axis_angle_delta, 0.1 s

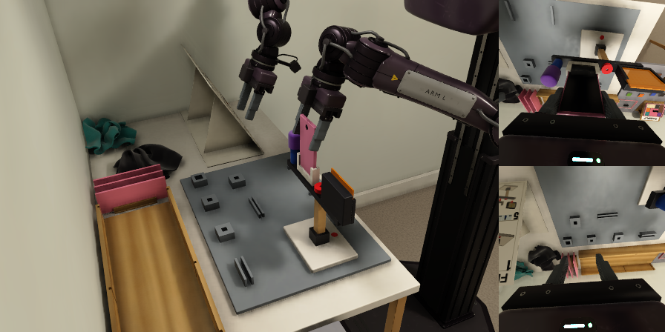R 472 -247 253, 41 0 -91, 0 100 0, 53. L 414 -16 279, 34 0 -94, 0 100 0, 70. Base. Camera 801 734 777, -26 -79 -56, -93 35 -6

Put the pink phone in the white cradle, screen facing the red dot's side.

right position: 0.0 0.0 0.0
left position: 0.0 0.1 -0.1; rotation: 0.50 0.87 0.03 0.1; gripper: 8.5
base: 0.0 0.0 0.0
